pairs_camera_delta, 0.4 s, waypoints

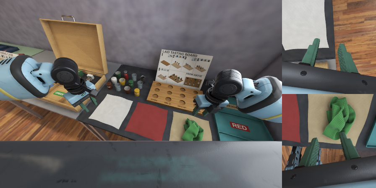R 298 98 479, 0 66 75, 100 0 0, 44. L -254 61 473, 0 67 75, -59 60 -54, 39. Base. Head 0 49. Camera 1437, 0 -66 -75

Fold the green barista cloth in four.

R: position x=-1 y=+0 z=+0 rotation rx=+0.0 ry=-0.1 rz=-0.1 | L: position x=-1 y=+0 z=+0 | base forward=-3 left=-21 turn_left=+0.2
